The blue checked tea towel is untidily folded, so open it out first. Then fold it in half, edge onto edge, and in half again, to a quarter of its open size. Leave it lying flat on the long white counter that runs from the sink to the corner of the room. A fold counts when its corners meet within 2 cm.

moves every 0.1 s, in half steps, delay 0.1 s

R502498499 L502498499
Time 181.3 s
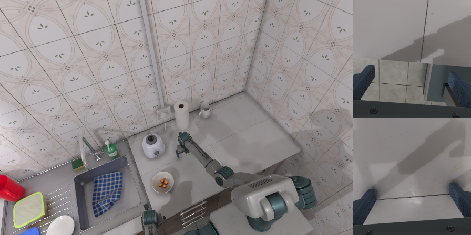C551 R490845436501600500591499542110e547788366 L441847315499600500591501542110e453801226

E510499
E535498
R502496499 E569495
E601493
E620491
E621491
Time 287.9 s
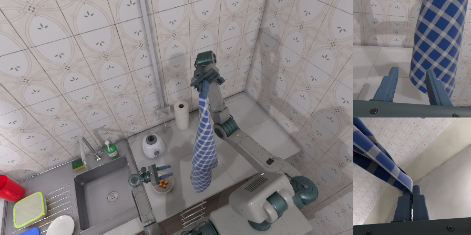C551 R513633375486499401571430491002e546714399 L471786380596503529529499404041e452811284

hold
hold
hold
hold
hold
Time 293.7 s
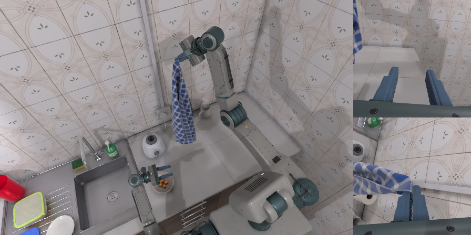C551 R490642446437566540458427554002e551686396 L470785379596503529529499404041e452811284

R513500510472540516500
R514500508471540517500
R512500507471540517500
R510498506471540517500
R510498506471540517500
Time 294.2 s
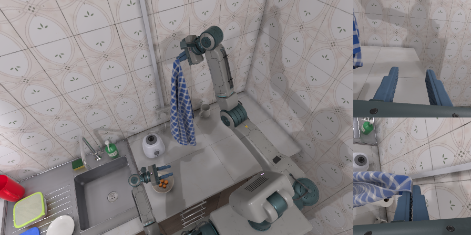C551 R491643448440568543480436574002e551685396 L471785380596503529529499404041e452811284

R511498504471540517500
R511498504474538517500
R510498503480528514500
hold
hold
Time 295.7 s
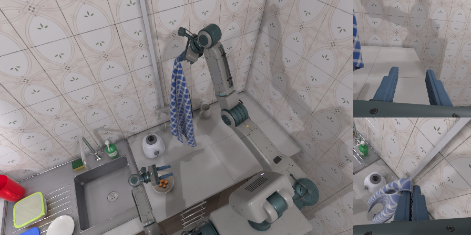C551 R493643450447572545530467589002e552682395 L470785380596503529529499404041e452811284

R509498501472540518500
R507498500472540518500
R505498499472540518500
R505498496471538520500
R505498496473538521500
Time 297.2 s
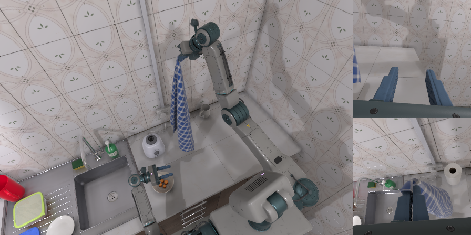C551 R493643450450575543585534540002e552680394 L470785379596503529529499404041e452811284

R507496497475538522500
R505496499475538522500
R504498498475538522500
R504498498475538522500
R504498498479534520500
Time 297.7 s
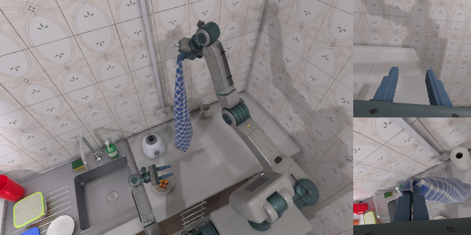C551 R493643451450575543586551511002e552680394 L471785379596503529529499404041e452811284

R505498499482526517500
R505496499488516512500
hold
R507496497498504503500
hold
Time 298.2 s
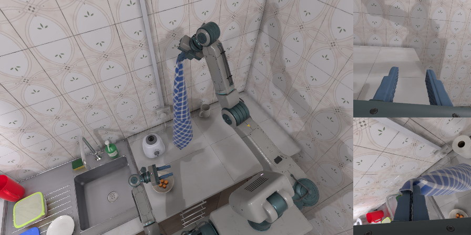C551 R493643451450575543582557496002e552680394 L471785380596503529529499404041e452811284

hold
R504498498
hold
hold
hold
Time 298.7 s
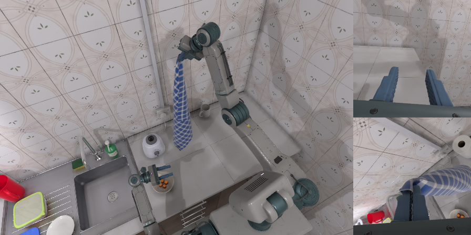C551 R493643451450575543582557496002e552680394 L470785379596503529529499404041e452811284

E494489
E483467
E471443
E467435
E474449
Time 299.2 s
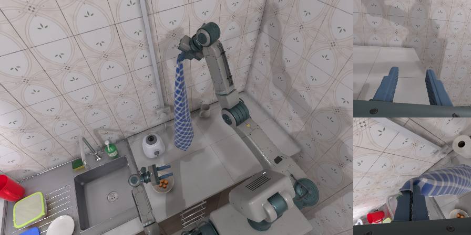C551 R493643451450575543582557496002e552680394 L470785379596503529529499404041e452811284

hold
hold
hold
hold
hold
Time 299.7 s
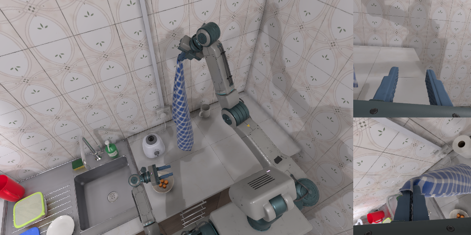C551 R493643451450575543582557496002e552680394 L470785379596503529529499404041e452811284

hold
hold
hold
hold
hold
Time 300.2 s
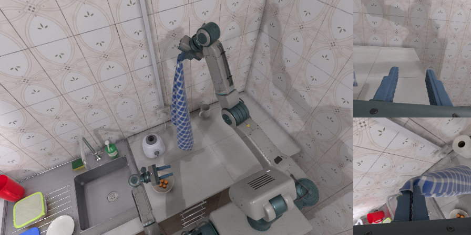C551 R493643451450575543582557496002e552680394 L470785379596503529529499404041e452811284

hold
hold
hold
hold
hold
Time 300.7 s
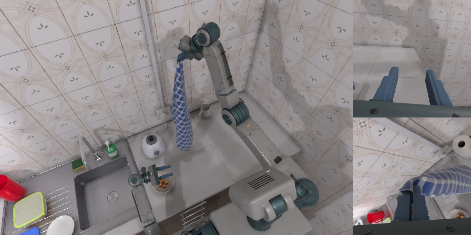C551 R493643451450575543582557496002e552680394 L470785379596503529529499404041e452811284

hold
hold
hold
hold
hold
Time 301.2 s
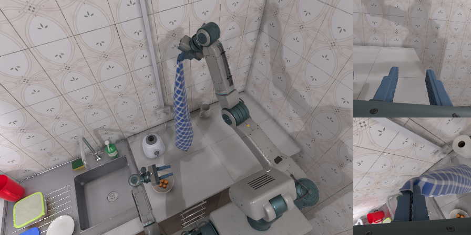C551 R493643451450575543582557496002e552680394 L470785379596503529529499404041e452811284

hold
hold
hold
hold
hold
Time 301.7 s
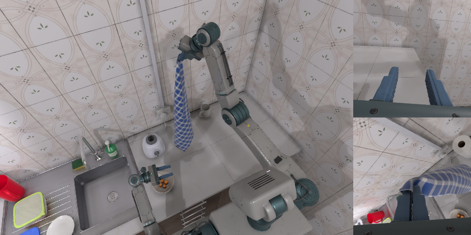C551 R493643451450575543582557496002e552680394 L470785379596503529529499404041e452811284

hold
hold
hold
hold
hold
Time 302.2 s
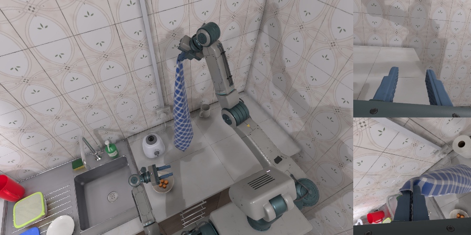C551 R493643451450575543582557496002e552680394 L470785379596503529529499404041e452811284

hold
hold
hold
hold
hold
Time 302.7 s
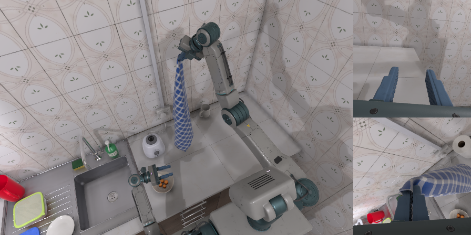C551 R493643451450575543582557496002e552680394 L470785379596503529529499404041e452811284

hold
hold
hold
hold
hold
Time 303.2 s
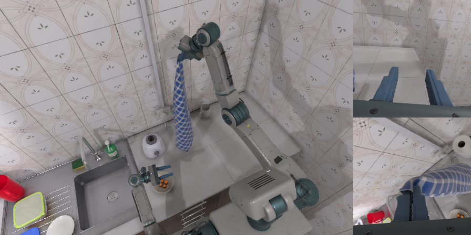C551 R493643451450575543582557496002e552680394 L470785379596503529529499404041e452811284

hold
hold
hold
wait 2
L503500514499496502500
L502504531498490504500
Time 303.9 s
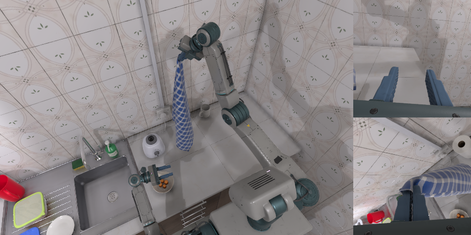C551 R493643451450575543582557496002e552680394 L470786380595503530530499405041e452811284

L499508558497480507500
L496514576494472508500
L494514591493468510500
L493514597493466510500
L495514598495466513500
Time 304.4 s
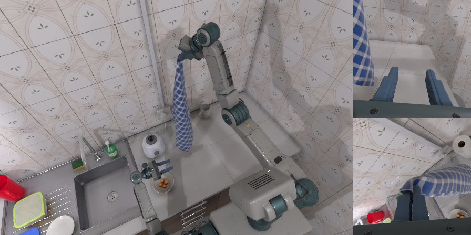C551 R493643451450575543582557496002e552680394 L469788394589509544545497411041e455811291

L495512598495464513500
L495512598493464512500
L493512597493464512500
L493510597493464512500
L492512595493464512500
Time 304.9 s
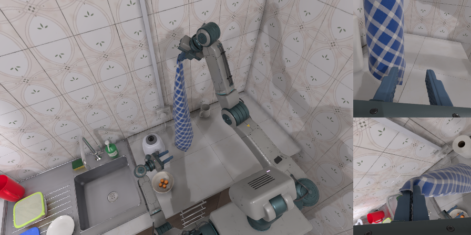C551 R493643451450575543582557496002e552680394 L467792415574519564566498425041e461811301

L494510585495470511500
L496508566496476509500
L498504540498484506500
hold
hold
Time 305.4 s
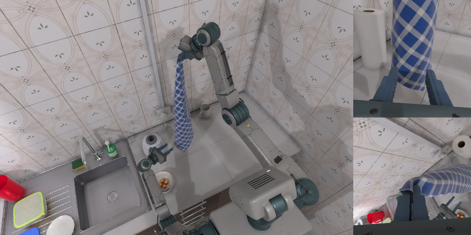C551 R493643451450575543582557496002e552680394 L466793426564523573575499434041e466811308

L502498501
hold
L503498499
hold
hold
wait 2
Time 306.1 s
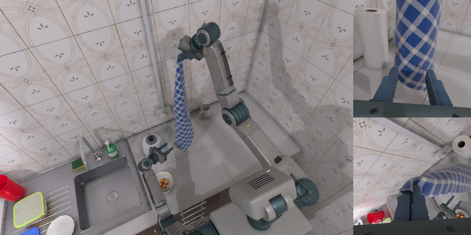C551 R493643451450575543582557496002e552680394 L466794426564523573576499434041e466811308

hold
hold
hold
hold
hold
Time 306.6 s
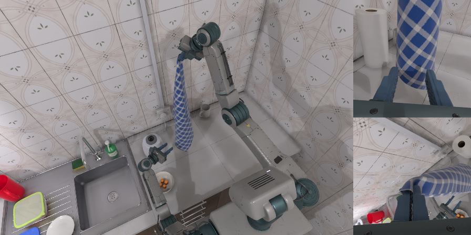C551 R493643451450575543582557496002e552680394 L466794426564523573575499434041e466811308

hold
hold
hold
hold
hold
